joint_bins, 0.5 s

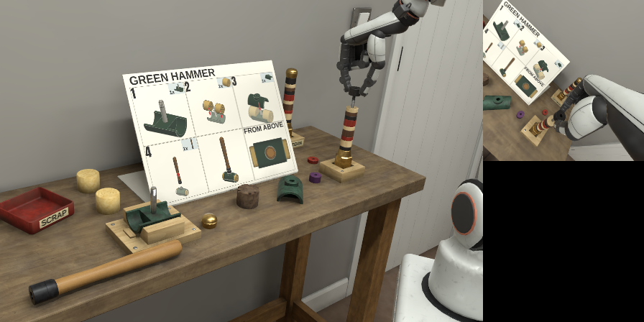R joints 64 -9 107 11 67 -71, 368 -382 240, 0 0 -100, 93 -36 0, 10, tips 21 44 177, 22 88 179, 9 63 89, -14 61 79, -31 59 72. Torso joints 430. Base. Camera 242 878 561, 28 -87 -41, -94 -34 7

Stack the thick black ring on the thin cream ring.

128 128 129 129 126 128 0 128 128 128 128 128 128 128 128 128 128 128 128 128 128 128 128 128 128 128
